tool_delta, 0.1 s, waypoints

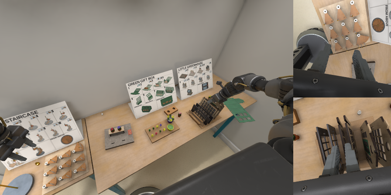R 480 637 580, -21 92 31, 89 5 45, 13. L -501 501 171, 0 100 0, 4 0 100, 44. Base. Head -20 46. Camera 795, 0 72 70, 100 0 0

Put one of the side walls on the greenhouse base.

R498499505500499499500 L500500500500501500500 B500500500 E501500
